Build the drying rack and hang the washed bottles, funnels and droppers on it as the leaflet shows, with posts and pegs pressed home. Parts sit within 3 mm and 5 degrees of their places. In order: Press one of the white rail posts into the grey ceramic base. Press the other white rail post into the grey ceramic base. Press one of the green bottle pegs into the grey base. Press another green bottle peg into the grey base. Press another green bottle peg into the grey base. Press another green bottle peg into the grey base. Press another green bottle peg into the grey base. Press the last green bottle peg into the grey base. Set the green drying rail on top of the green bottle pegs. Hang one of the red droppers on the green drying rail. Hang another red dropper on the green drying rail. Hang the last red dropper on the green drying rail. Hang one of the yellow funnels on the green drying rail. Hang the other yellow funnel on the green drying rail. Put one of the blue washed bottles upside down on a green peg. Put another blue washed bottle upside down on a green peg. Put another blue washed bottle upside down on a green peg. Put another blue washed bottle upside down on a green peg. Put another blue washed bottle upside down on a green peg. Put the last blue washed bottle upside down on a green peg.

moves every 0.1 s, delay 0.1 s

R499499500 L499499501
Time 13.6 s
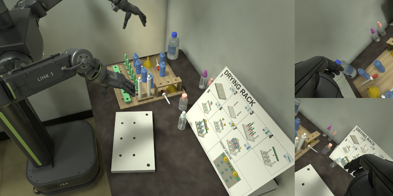C549 R470649387500600500597500524081t513490603i518589604m503589605r489590602l476588586e391600331 L481652500500600500403500476081t513510603i518411604m503410605r489410602l476412586e407616551

L499500502499500499500
L502503506498501496500e497510507
L506507515495501492500e492523516
R498499501 L509512529493501486500e483539526
L510514545492499479500e471552535
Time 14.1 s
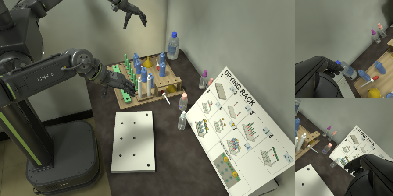C549 R470649387500600500597500524081t513490603i518589604m503589605r489590602l476588586e391600331 L482653501503600498403503476081t513510603i518411604m503410605r489410602l476412586e406619553

L506514562494498474500e457559540
L498499503500500500500
hold
hold
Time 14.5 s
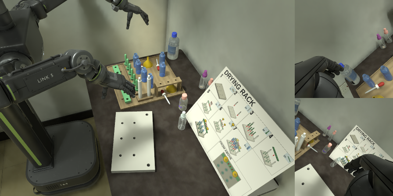C549 R470650386500600500597500524081t513490603i518589604m503589605r489590602l476588586e391600331 L484655506512599494403510477081t513510603i518411604m503410605r489410602l476412586e403626558

L499499502
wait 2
R499499501
R501500498502501500500
R504502494506502499500e500518490
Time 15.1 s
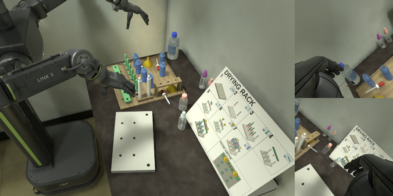C549 R470649386500600500597500524081t513490603i518589604m503589605r489590602l476588586e391600331 L484655506512599494403510477081t513510603i518411604m503410605r489410602l476412586e403626558

R508504489510502499500e501531485
R513510487513502499500e504544481
R517516490515501500500e510554482
R522523498517498501500e519563485
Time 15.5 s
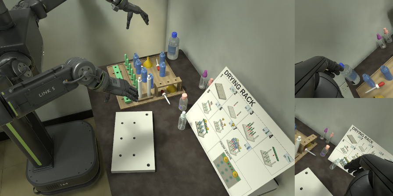C549 R474652382501599513598497522081t513490603i518589604m503589605r489590602l476588586e391608327 L484655506512599494403510477081t513510603i518411604m503410605r489410602l476412586e403626558

R526529512517494502500e531568491
R529533530516490502500e544568501
R531533550513485502500e556562512 Le501501498
R530530569508480501500e566551524
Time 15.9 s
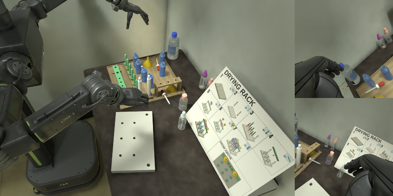C549 R483661387496595532596494528081t513490603i518589604m503590605r489590602l476588586e400630323 L484655506512599494403510477081t513510603i518411604m503410605r489410602l476412586e403626558

R528523585503475498500e573534536
R523516593496473496500e575515546
R517509593491473493500e570497551
R512502586486474491500e563482554
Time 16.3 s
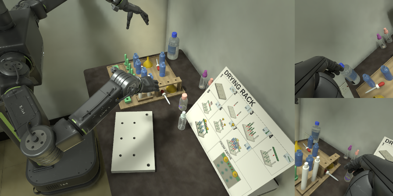C549 R492670414487594533584493553081t513490603i518589604m503590605r489590602l476588586e423644333 L484655506512599494403510477081t513510603i518411604m503410605r489410602l476412586e403626558

R509498575484477489500e552473553 Le502500498
R506495562483480488500e540468549
R505493548483484488500e529468542
R504493534486488490500e520471534
